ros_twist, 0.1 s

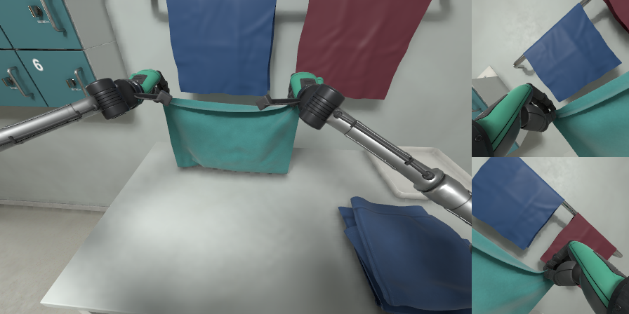R 703 -92 303, 67 0 -74, 74 0 67, 0, tips 14 42 125, 21 52 126, 3 51 126, -13 47 122, -27 49 109. L 705 281 303, 66 -1 -75, -75 0 -66, 0, tips 16 -46 122, 20 -58 126, 4 -51 124, -12 -48 122, -28 -50 110. Base. Head 6 31. Camera 135 9 531, 79 8 -61, 10 -100 -1

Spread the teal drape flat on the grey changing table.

right_twist: {linear: {x: -0.090, y: 0.008, z: -0.084}, angular: {x: 0.00, y: 0.00, z: 0.00}}
right_gripper: {position: 0.000}
right_thumb: {thumb_x: 0.000, thumb_y: 0.000, thumb_z: 0.000}
right_index: {index_x: 0.000, index_y: 0.000, index_z: 0.000}
right_middle: {middle_x: 0.000, middle_y: 0.000, middle_z: 0.000}
right_ring: {ring_x: 0.000, ring_y: 0.000, ring_z: 0.000}
right_little: {little_x: 0.000, little_y: 0.000, little_z: 0.000}
left_twist: {linear: {x: -0.097, y: -0.007, z: -0.076}, angular: {x: 0.00, y: 0.00, z: 0.00}}
left_gripper: {position: 0.000}
left_thumb: {thumb_x: 0.000, thumb_y: 0.000, thumb_z: 0.000}
left_index: {index_x: 0.000, index_y: 0.000, index_z: 0.000}
left_middle: {middle_x: 0.000, middle_y: 0.000, middle_z: 0.000}
left_ring: {ring_x: 0.000, ring_y: 0.000, ring_z: 0.000}
left_little: {little_x: 0.000, little_y: 0.000, little_z: 0.000}
cmd_vel: {linear: {x: 0.000, y: 0.000}, angular: {z: 0.00}}
head: {pan: 0.00, tilt: 0.00}
